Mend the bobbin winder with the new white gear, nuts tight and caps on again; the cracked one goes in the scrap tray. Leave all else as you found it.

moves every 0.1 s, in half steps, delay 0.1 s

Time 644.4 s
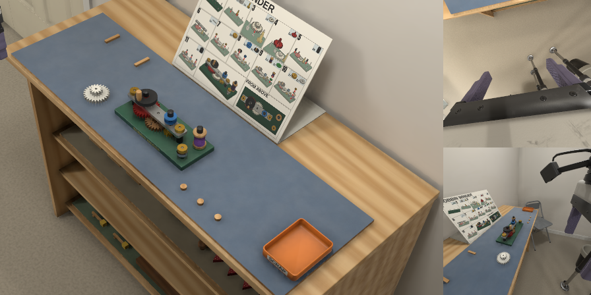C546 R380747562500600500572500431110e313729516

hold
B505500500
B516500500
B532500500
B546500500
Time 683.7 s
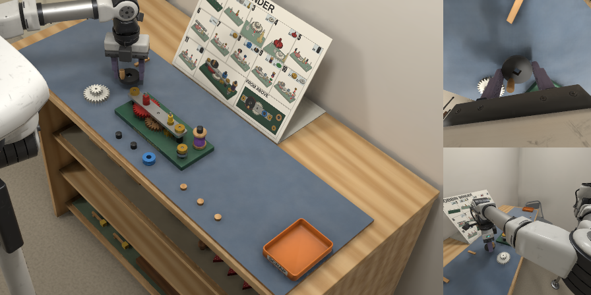C546 R455800600500600500600500496057e370742568

R500520500
R498514499
hold
R500502500
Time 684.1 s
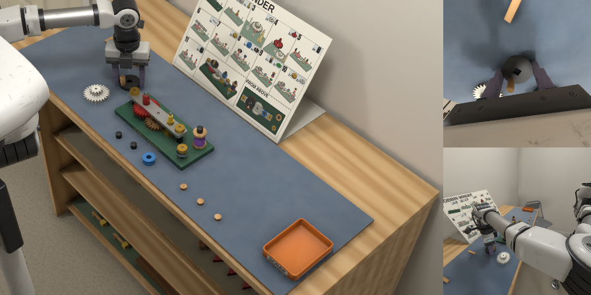C546 R455805600500600500600500496057e370745568

hold
hold
R500500500500500500515
R500500500500500500513
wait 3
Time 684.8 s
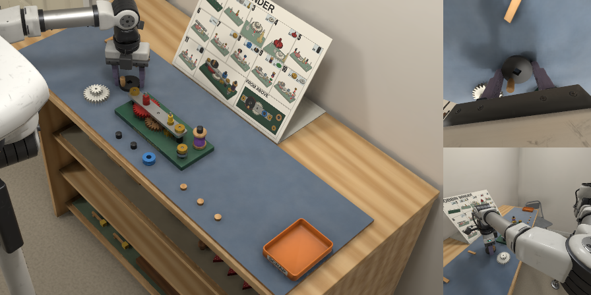C546 R455806600500600500600500496060e370745568

hold
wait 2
R502488501
R503474500
R503460500
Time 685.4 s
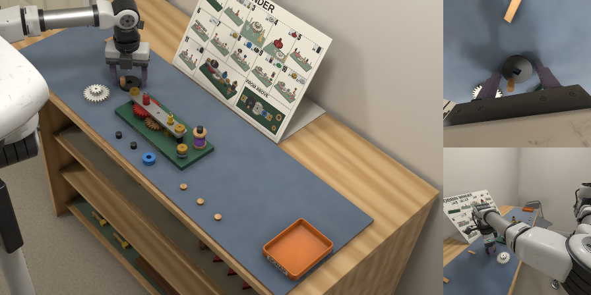C546 R455805600500600500600500496070e370744568

R500454500499504502500
R500450500499516502500
R500452500500528500503
R500454500500534500500
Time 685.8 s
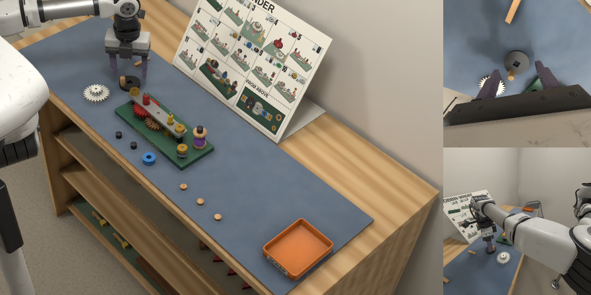C546 R456795600500600500600500492070e371740568

R500460497500536500496
R501466493500536500500
R502470488500536500496
R504474483500536500500
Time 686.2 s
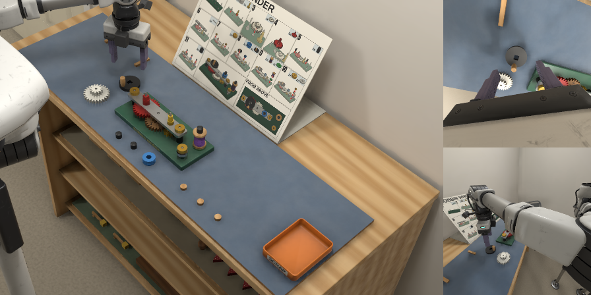C546 R456787599500600500594500466073e371736568

R505480478500536500496
R507486475500534500500
R510490472500534500496
R511494468500536500500
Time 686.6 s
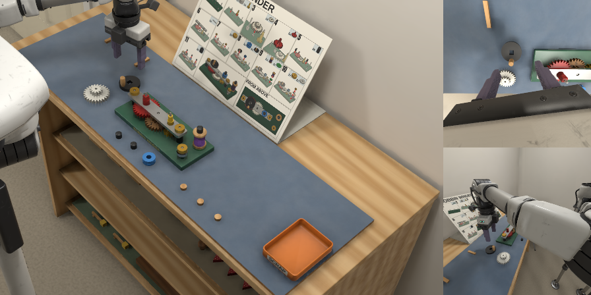C546 R457782595500600500582500443069e371734568

R511498468500536500496e503510503
R510500469500536500500
R508502468499536502500
R507502467499534502496
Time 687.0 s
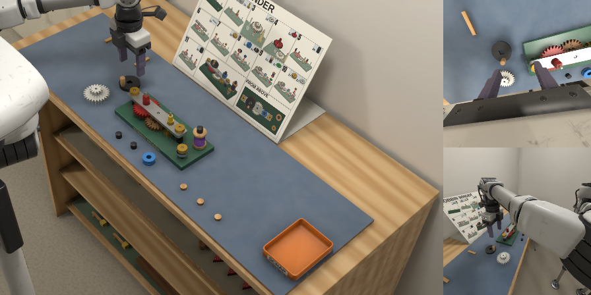C546 R459781588500600501564500423059e371735568

R506502464500534500496
R506508464500534500496
R506516464498532499496
R506526474498524499496
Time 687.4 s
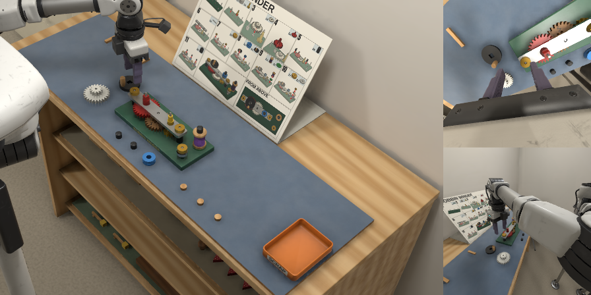C546 R460782581500600501542501409051e372736568

R506534487500512500496
R504534495500504500496
R501528498500500500496
R498522499500500500496
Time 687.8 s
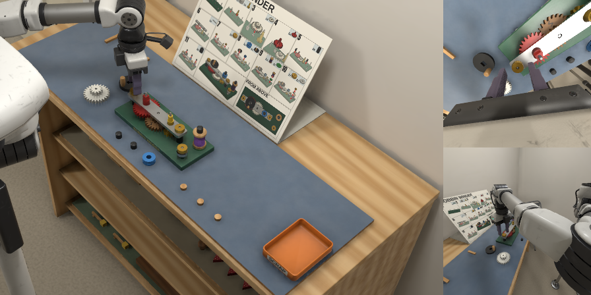C546 R462788577500600500531500405043e372740569

R500518500500500500496
R500510500500500500497
hold
hold
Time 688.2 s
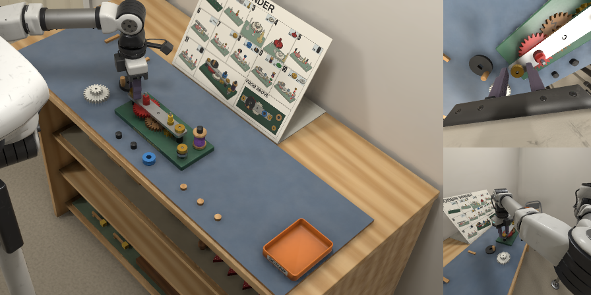C546 R462792577500600500531500405036e372742569

R499500502500500500494
hold
R498500499
R498500499500500500470
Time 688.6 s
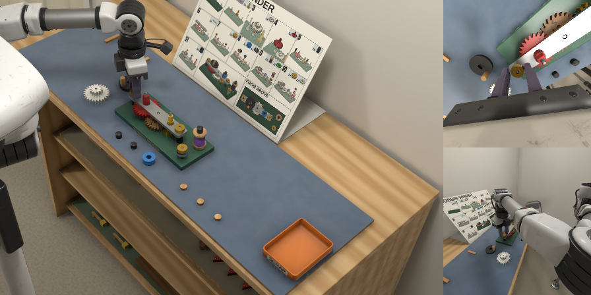C546 R461792577500600500531500405030e371742569

hold
hold
hold
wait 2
R500500500500486500500
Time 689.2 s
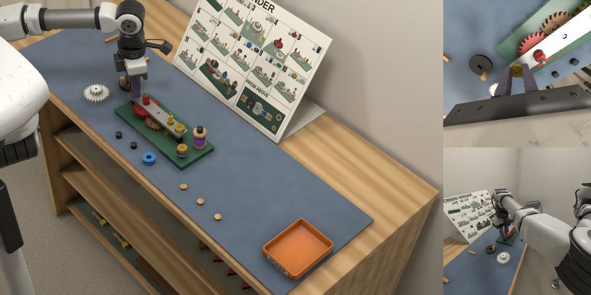C546 R461792577500600500531500405022e371742569

R500500500500472500500
R500500500500462500500
R500500500500454500500
R500500500500444500500
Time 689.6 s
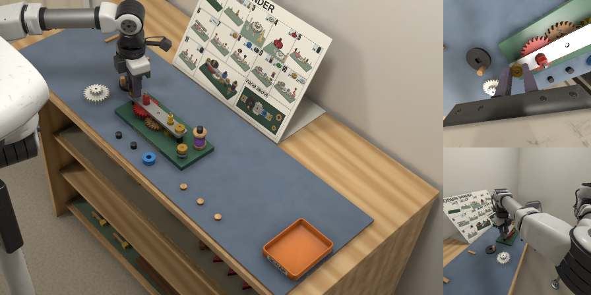C546 R461792577500600500551500414022e371741569

R500502500500436500500
R499500502500426500500
R499500502500418500500
R499500502500414500500e500498500
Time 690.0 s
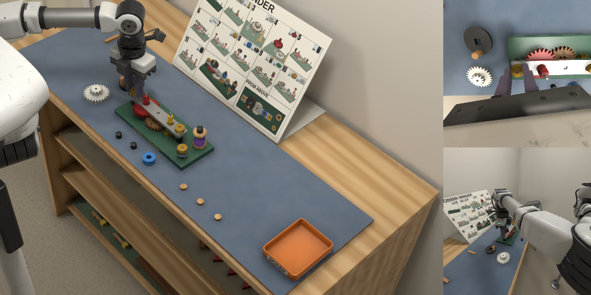C546 R461792577500600500586500449022e371740569

R500500500500410500500
R500500500500408500500
R500500500500408500500
R500500500500408500500
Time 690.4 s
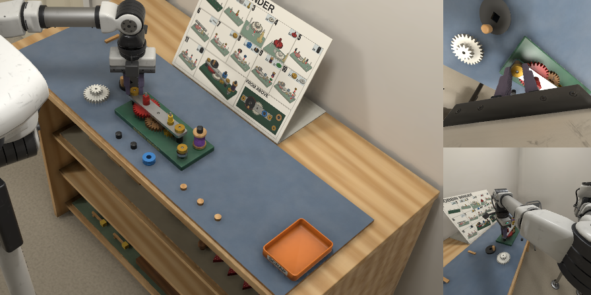C546 R461792577500600500599500513022e371738569

R500500500500410500500
R500500500500410500500
R500500500500412500500
R500502500500418500500
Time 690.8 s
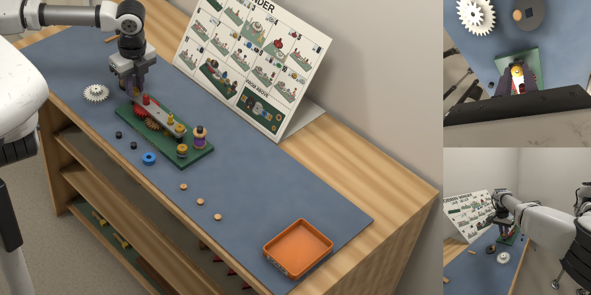C546 R461792577500600500570500571022e371736568

R500502500500426500500
R499502502500436500500
R499502502500444500500
R499502502500452500500
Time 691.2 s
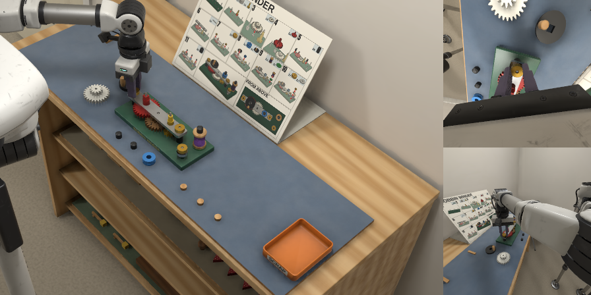C546 R461792577500600500526500597022e371734568

R499502502500462500500
R499502502500478500500
hold
hold
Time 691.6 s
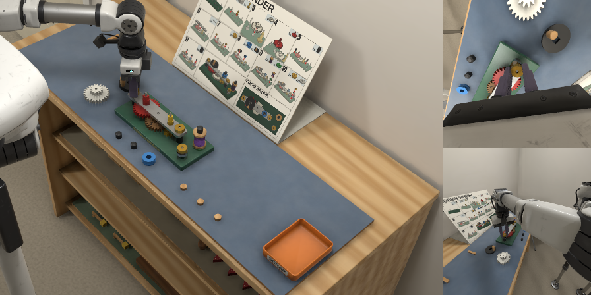C546 R461792577500600500503500600022e371733568

R499500502500488500500
R499500502500472500500e498504499
R499500502500460500500
R499500502500452500500
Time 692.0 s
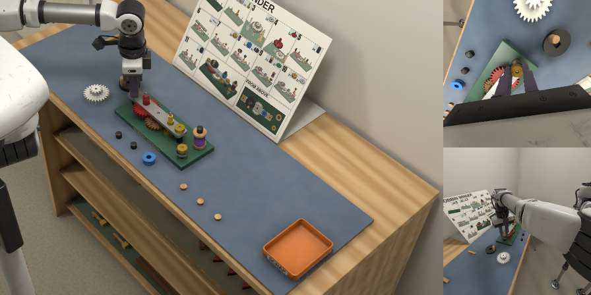C546 R461792577500600500489500599022e371733568

R499500502500444500500
R499498502500434500500
R499498502500424500500
R500498503500416500500
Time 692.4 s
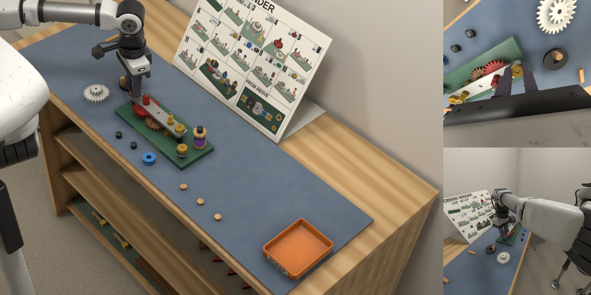C546 R461792577500600500447500585022e371731567

R500498503500410500500
R499498502500408500500e501488498
R499498502500406500500
R499498502500406500500
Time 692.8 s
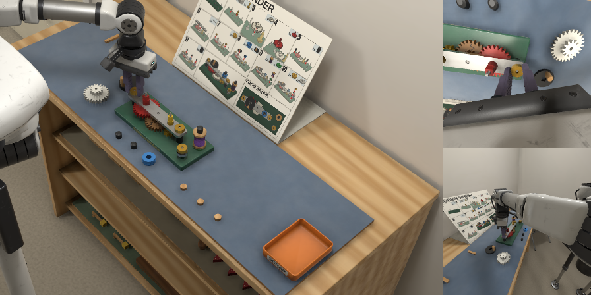C546 R461792577500600500406500535022e371728567

R499498502500406500500
R499498502500406500500
R500498500500408500500
R500498500500410500500
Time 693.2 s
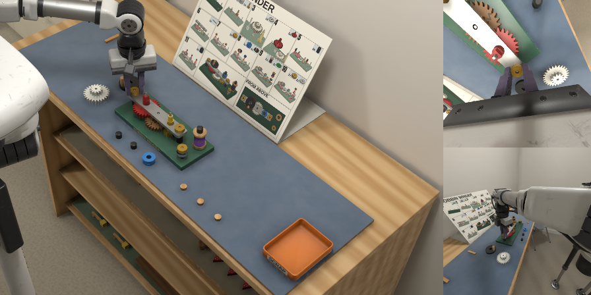C546 R461792577500600500406500467022e371724566

R500498500500416500500e503484497
R497498500500424500500
R499498502500432500500
R499498502500440500500
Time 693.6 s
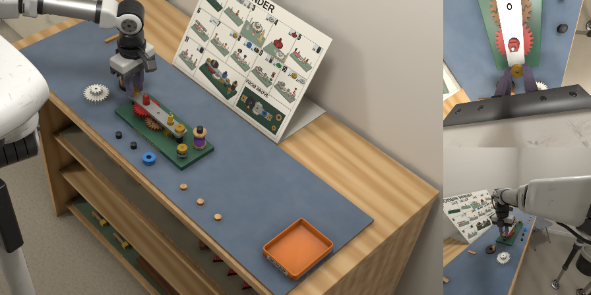C546 R461792577500600500440500420022e372720565

R499500502500452500500
R499500502500462500500
R499500502500478500500
hold
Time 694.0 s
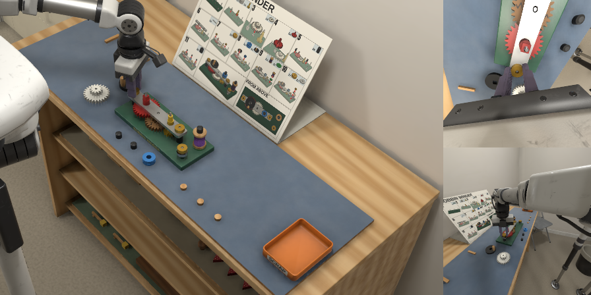C546 R461792577501600500470500405022e373717565

hold
R499498502500500500500
hold
R499494502
hold
R499492502
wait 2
R499496502
R500500503500502500515
R500500503500502500513
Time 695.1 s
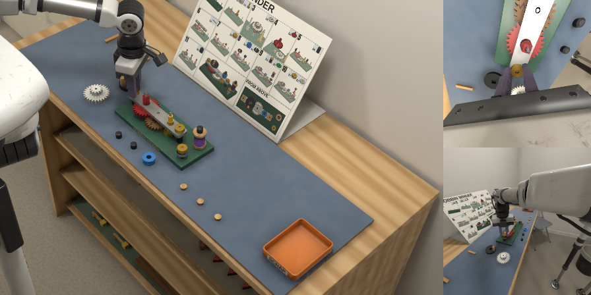C546 R461792577501600500472500404022e373717565

hold
hold
R500500500500504500500
R500500500500524500500
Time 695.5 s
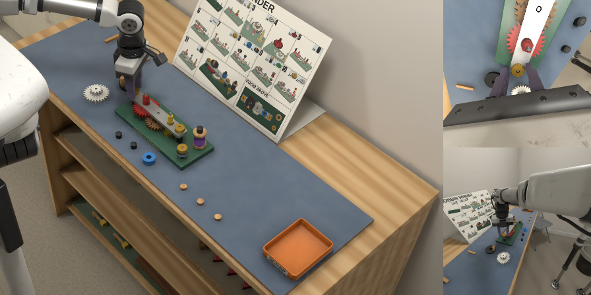C546 R461792577501600500471500404035e373717565

R500500500500548500500
R500500500500568500500e498522506
R498500499502580501500
R498500499500590500500
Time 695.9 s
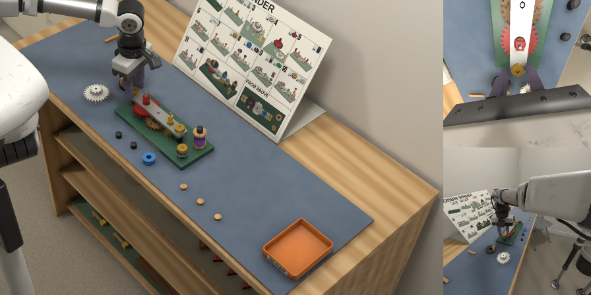C546 R461792577500600500443500418035e372719565

R500500500500600500500
R502500501500606500500
R501500498500606500500
R501502498500606500500e499526504
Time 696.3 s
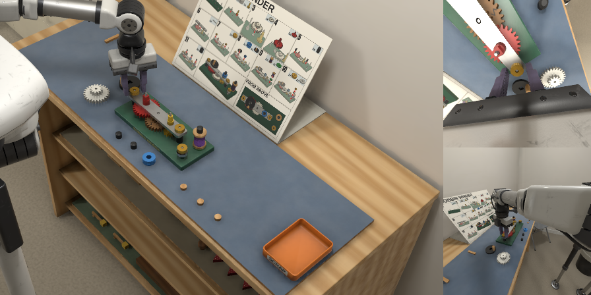C546 R461792577500600500403500475035e372724566

R500502500500606500500
R500500500500606500500
R500498500500606500500
R501500498500608500500
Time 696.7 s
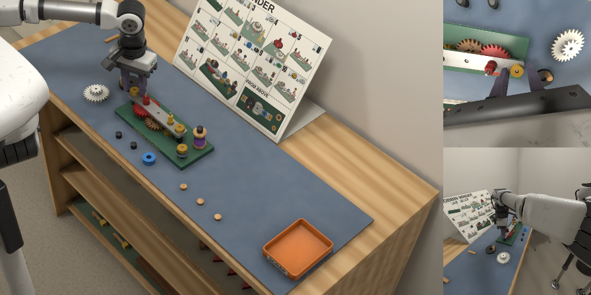C546 R461792577500600500414500550035e371728567

R500502500500608500500
R500502500500606500500
R498500499500606500500
R498500499500606500500
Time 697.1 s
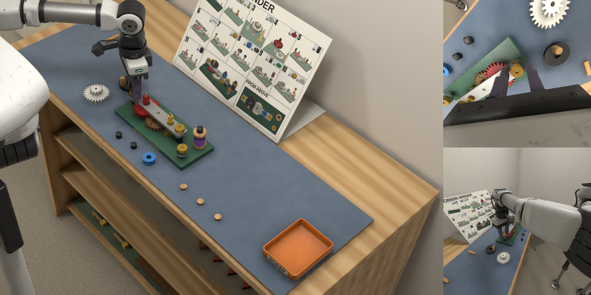C546 R461792577500600500475500597035e371732568

R500500500500606500500
R502500501500606500500
R502500501500608500500
R500500500500608500500
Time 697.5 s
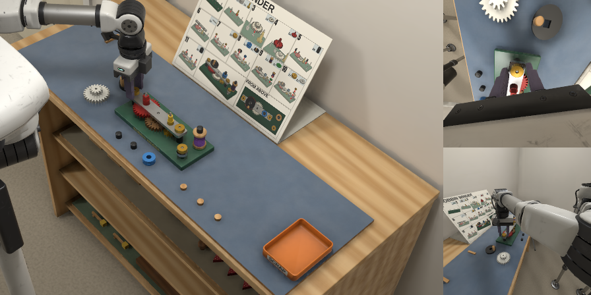C546 R461792577500600500550500586035e371735568

R498500499500606500500e499520502
R498500499500606500500
R500500500500606500500
R500500500500606500500
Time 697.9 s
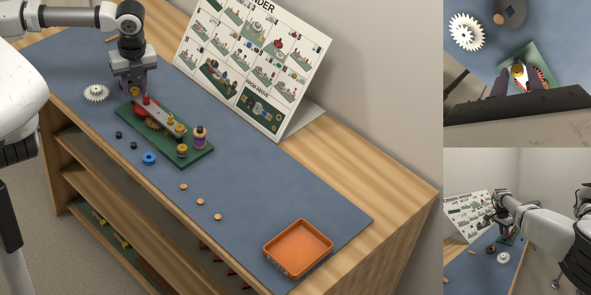C546 R461792577500600500597500525035e371738568

R500500500500606500500
R502500501500604500500
R502500501500600500500
R500500500502590501500
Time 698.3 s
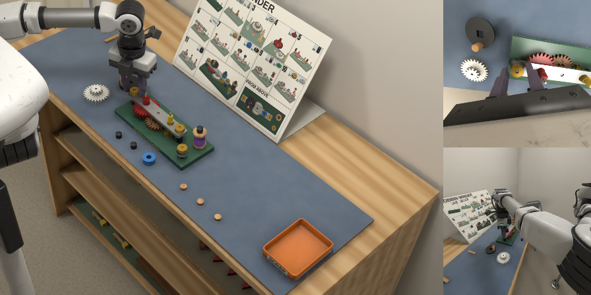C546 R461792577500600500587499450035e371740569

R500500500502580501500
R500500500500566500500
R500502500500552500500
R500502500500530500500
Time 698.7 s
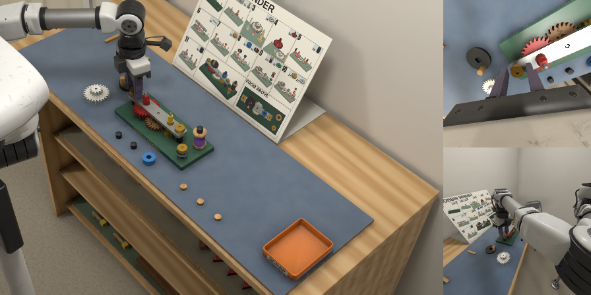C546 R461792577500600500544500410035e371741569

hold
hold
R500500500500500500465
hold
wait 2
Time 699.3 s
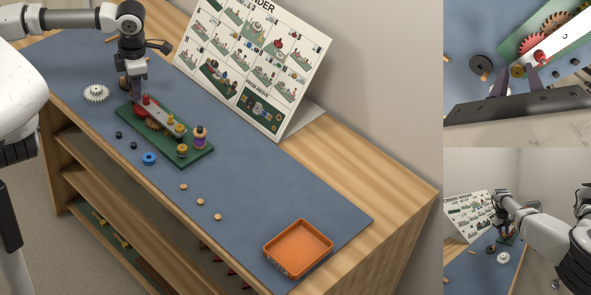C546 R461792577500600500531500405035e371742569

hold
hold
hold
hold
R500500500500486500500
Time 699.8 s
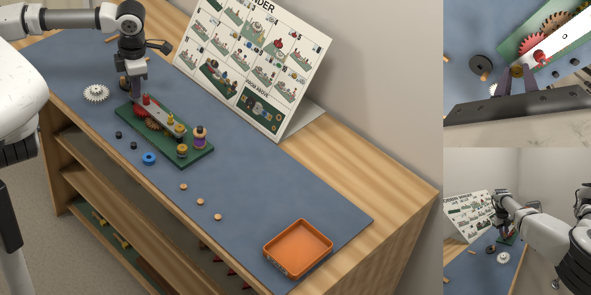C546 R461792577500600500531500405023e371742569

R498500499500470500500
R498500499500458500500
R497500500500452500500
R498500499500442500500e500502500
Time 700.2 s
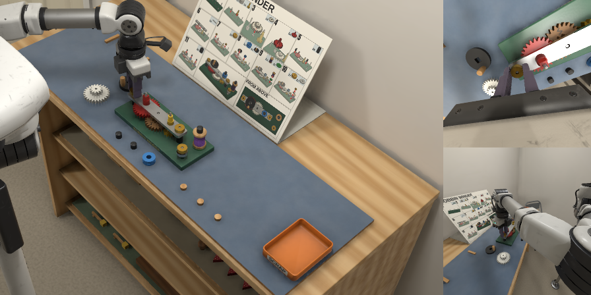C546 R461792577500600500552500415023e371741569

R498498499500432500500
R498498499500422500500
R498498499500416500500
R500496500500410500500
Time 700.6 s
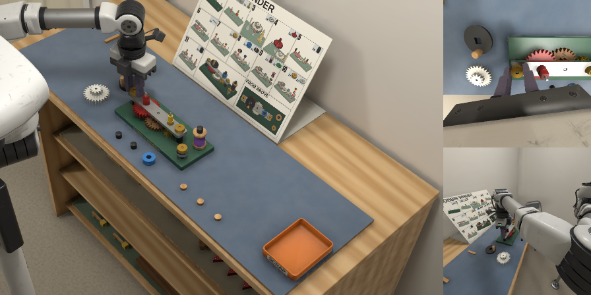C546 R461792577500600500587500452023e371741569

R500496500500406500500
R500496500500406500500
R500496500500406500500
R500496500500406500500
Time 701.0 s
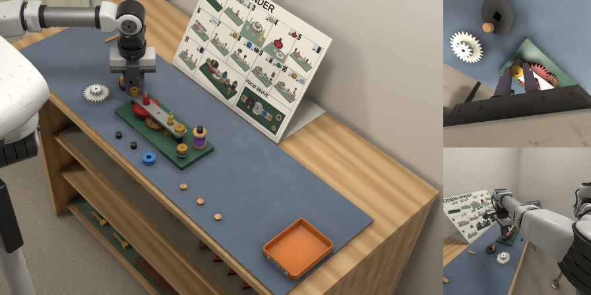C546 R461792577500600500598500517023e371738568

R500496500500406500500
R500496500500406500500e498494499
R500496500500406500500
R500496500500406500500
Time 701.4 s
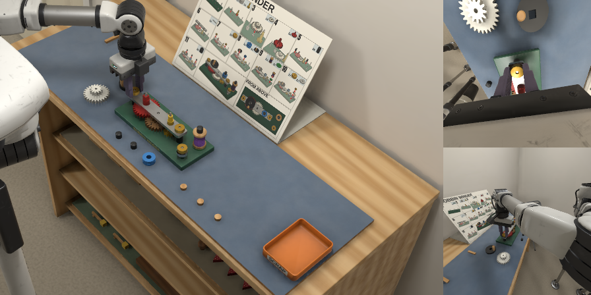C546 R461792577500600500565500576023e371736568

R500496500500406500500
R500496500500406500500
R500496500500406500500
R502496501500406500500
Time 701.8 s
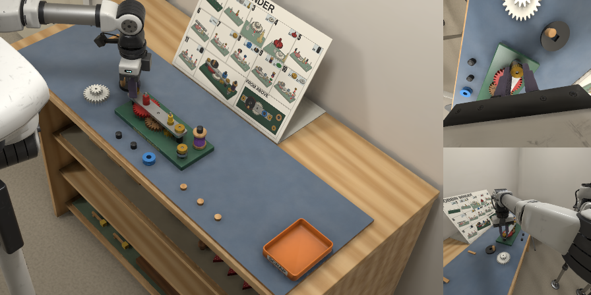C546 R461792577500600500501500600023e371733568

R502496501500404500500e500490500
R502496501501404498500
R502494501501406498500
R502494501500406500500
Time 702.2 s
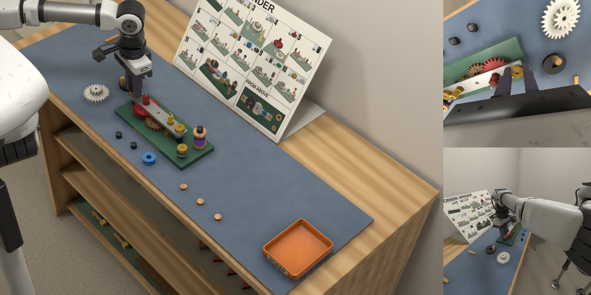C546 R461792577500600500436500577023e371731568

R502496501500406500500
R500494503500406500500
R500494503503406500500
R500494503503406500500
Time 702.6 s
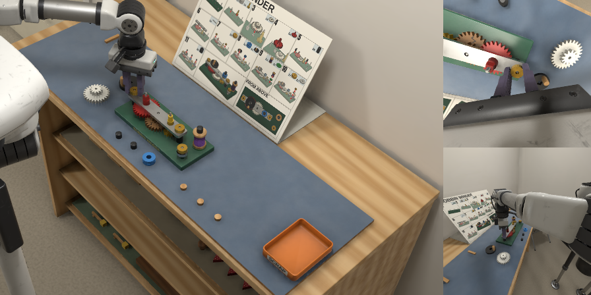C546 R461792577500600499402500519023e371727567

R499494502502406501500
R502494501500406500500
R500494503500410500500e503482497
R500492503500416500500
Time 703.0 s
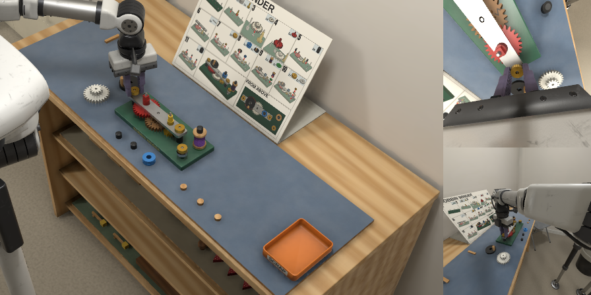C546 R461792577500600500412500452023e372722566

R500492503502422501500
R499494502502432501500
R499494502500440500500
R499492502500450500500
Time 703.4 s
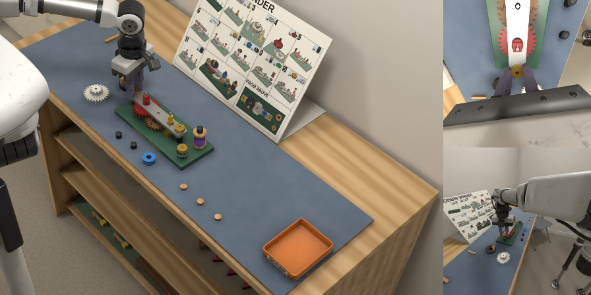C546 R461792577500600500450500414023e373719565

R499492502500462500500
R497492500502478501500
hold
hold
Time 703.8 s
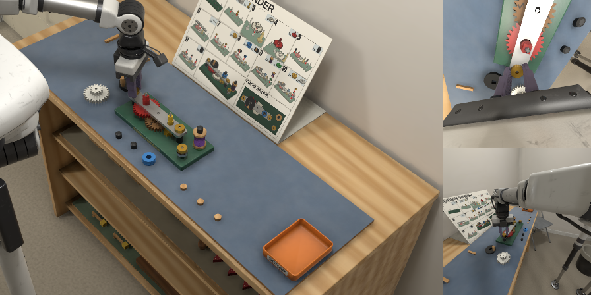C546 R461792577500600500472500404023e373716565

R499496502
R499498502500500500515
R499498502500500500512
hold
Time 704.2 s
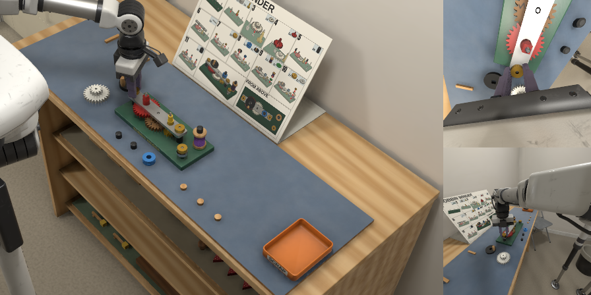C546 R461792577501600500472500404023e373716565

hold
R498500499
hold
R500502500500506500500
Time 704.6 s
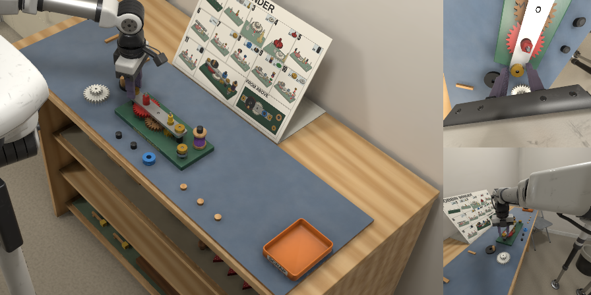C546 R461792577500600500472500404035e373716565

R500500500500524500500e497514503
R500500500500548500500
R500500500500568500500
R500500500500580500500
